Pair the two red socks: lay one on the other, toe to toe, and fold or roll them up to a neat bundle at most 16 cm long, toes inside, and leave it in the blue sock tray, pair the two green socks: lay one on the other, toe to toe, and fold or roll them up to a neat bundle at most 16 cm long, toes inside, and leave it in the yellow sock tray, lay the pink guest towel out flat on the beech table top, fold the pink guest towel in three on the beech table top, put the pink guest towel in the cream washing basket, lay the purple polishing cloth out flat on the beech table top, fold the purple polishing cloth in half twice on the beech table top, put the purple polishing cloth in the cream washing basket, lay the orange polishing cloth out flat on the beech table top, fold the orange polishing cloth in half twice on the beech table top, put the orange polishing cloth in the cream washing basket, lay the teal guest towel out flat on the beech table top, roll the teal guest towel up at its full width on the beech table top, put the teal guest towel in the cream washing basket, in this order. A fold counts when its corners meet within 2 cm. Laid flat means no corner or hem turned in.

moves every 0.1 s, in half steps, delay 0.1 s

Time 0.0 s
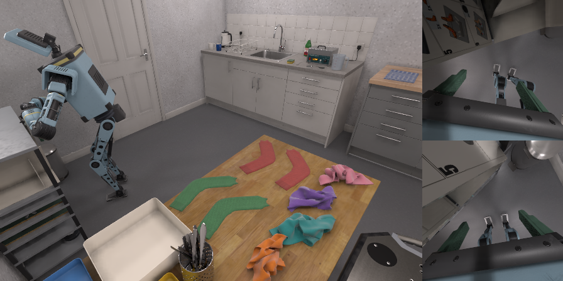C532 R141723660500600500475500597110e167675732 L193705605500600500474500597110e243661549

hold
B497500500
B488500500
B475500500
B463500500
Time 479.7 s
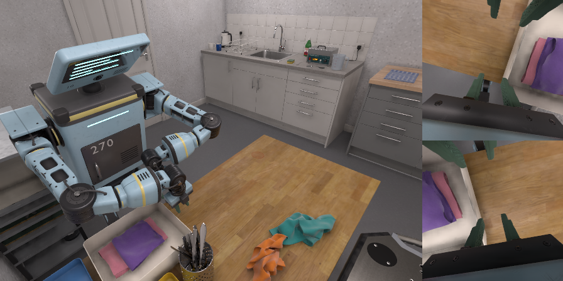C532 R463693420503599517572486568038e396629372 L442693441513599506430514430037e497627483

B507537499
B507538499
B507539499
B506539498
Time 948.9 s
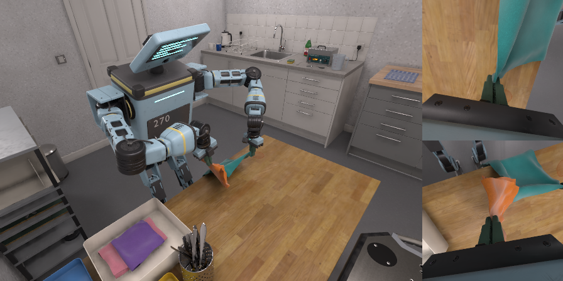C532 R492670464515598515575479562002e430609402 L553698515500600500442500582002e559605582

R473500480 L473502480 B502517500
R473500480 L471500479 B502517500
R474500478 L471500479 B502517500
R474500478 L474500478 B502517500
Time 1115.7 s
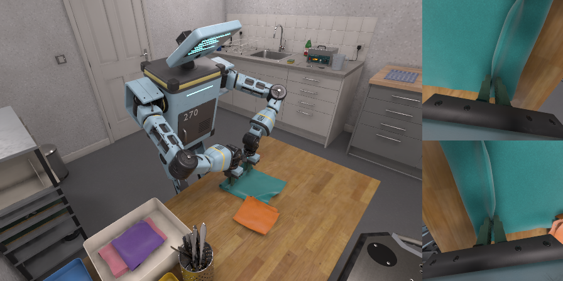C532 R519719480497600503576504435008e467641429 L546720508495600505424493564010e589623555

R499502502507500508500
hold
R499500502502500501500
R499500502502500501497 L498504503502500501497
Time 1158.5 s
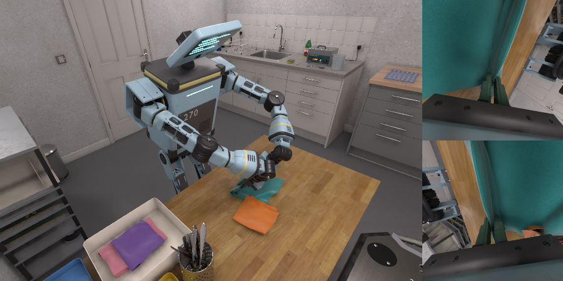C532 R530712469450579536564562454009e488637450 L555714501448577537437436544007e584629546

hold
hold
L500500500502500501500
hold
hold
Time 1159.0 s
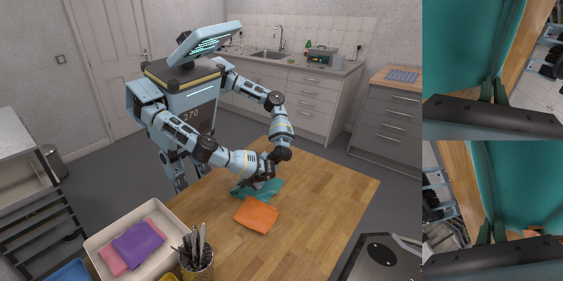C532 R530712469450579536564562454009e488637450 L555714501448577537437436544007e584630546

R497494501504500505500 L497490505504500505500
R495490501505500507500 L493482508507500508500
R494488503507500508500 L491482508509500512500
R491488504507500508500 L488482509512500516500
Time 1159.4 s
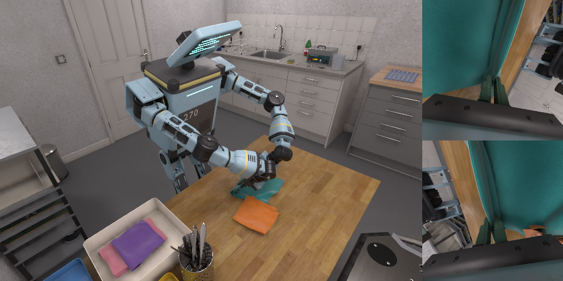C532 R530711469448577537562564455009e489637451 L554712502445574539439433542007e584630546

R491492504504498509500 L485486510512500519500
R491494504504498509500 L485492510514500520500
R493498505507500508500 L487500511513500517500
R494500503507500508500 L491502508512500516500
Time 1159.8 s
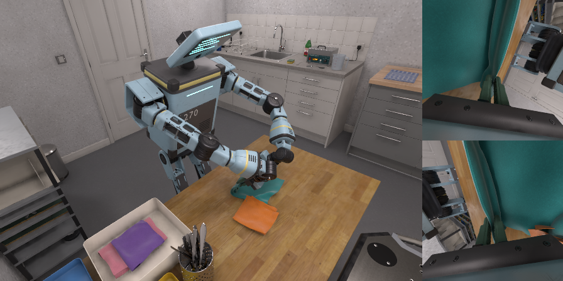C532 R528709470443572540559569458009e490638454 L552709504436563545448422536007e582632544

R495502501
hold
R498500499 L499500502
hold
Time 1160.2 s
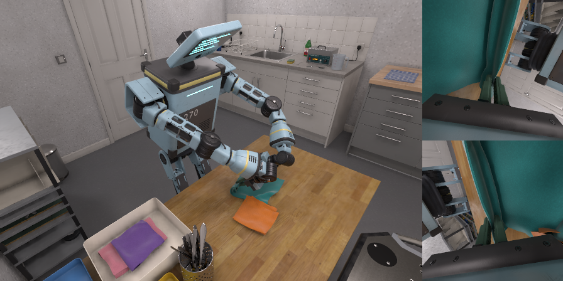C532 R528710471441569542556572460009e491639458 L550709505432556547454417532007e580635542

hold
hold
R498498499e497500482 L500498500
R498496499e493502461 Le511498497
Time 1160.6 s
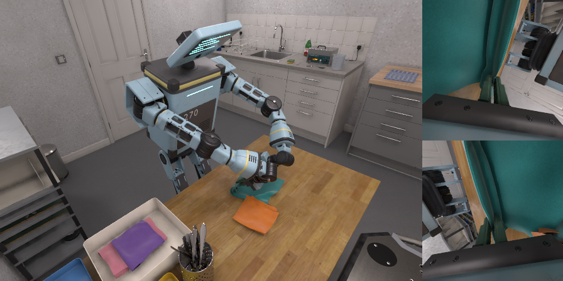C532 R528710471441569542556572460009e492638458 L550709505432556547454417532007e580635542

R499498497e491508448 L503498499e520502502
Re490514441 Le527508506
R501496498e491518439 L502498501e529512510
Re493520440 Le531514511
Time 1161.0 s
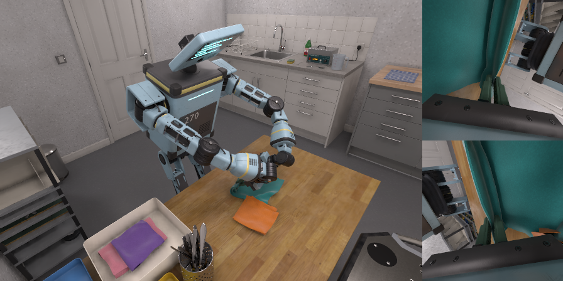C532 R528710471441569542556573460009e490640449 L550709505432556548454417532007e584636543

Re494522446 Le531518511
Re496524451 Le528520512
R501496498e495524458 Le526520511
Re496526463 Le523522509
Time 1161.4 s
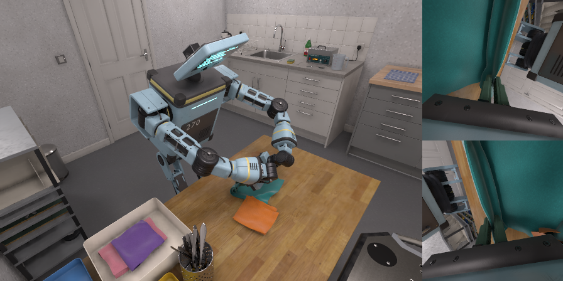C532 R528710471441569542556572460009e489645437 L550709505432556547454417532007e590640545

R498498499e497524468 L500498500e519522507
Re498520476 Le515518506
Re499516481 L502500501e511516504
Re501514487 Le508514502
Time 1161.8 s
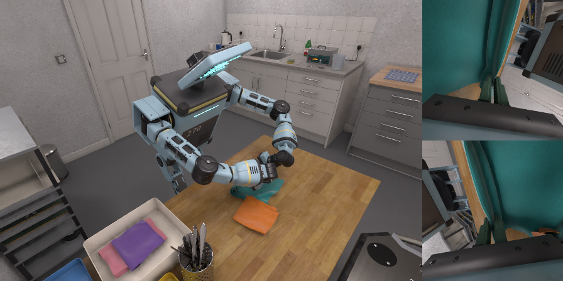C532 R528710471441569542556572460009e488651431 L550709505432556547454417532007e594644548

R498500499 L499502502
hold
hold
hold
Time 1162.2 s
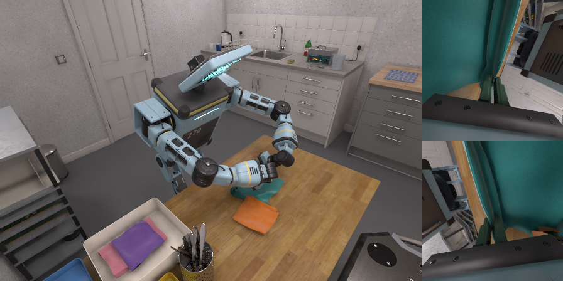C532 R528709471441569542556572460009e488652429 L550709505432556547454417532007e596646548

L499502502502502501500
hold
hold
R500502500
R500508500502500504500 L501510503
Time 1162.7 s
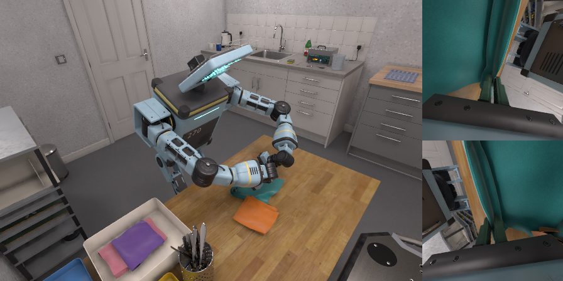C532 R528709471441569542556572460009e488652429 L550709505433556548454417532007e595646548

R498512499503500506500 L501518503
R499514497 L501520503
R502512497 L502518501
R505510496 L504518500
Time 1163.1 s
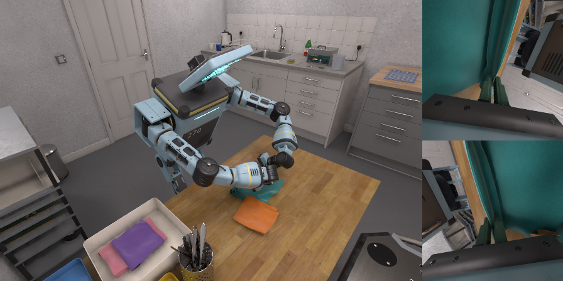C532 R528711471439567543555574461009e489654431 L550711505432556548454417532007e595647548

R506508494 L505514499
L505510499
hold
hold
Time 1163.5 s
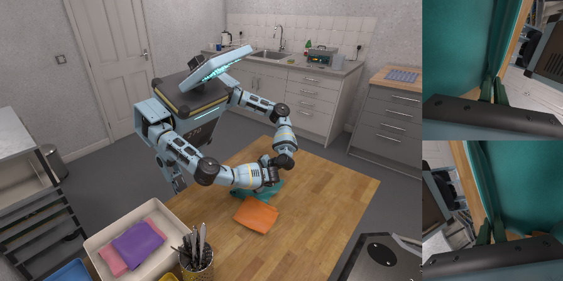C532 R529713470440567543554574461009e490654432 L551714505432556548454417532007e594649547

hold
R503502495501500503500 L505500499
R507504492502500504500 L513500494
R508504491504500505500 L517502491
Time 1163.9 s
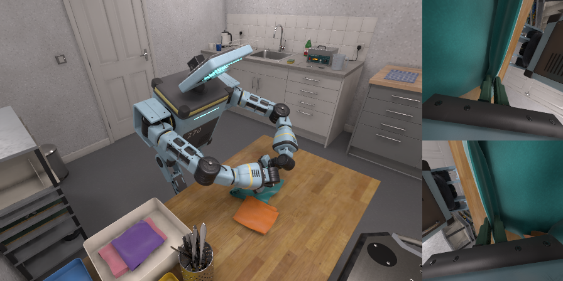C532 R530713469439566543554575461009e490654433 L552714504432556548454417532007e594649546

R509504492504500505500 L516504493
R510504490501500505500 L514506492
R510506490501500505500 L514506492
R509506492 L514508492
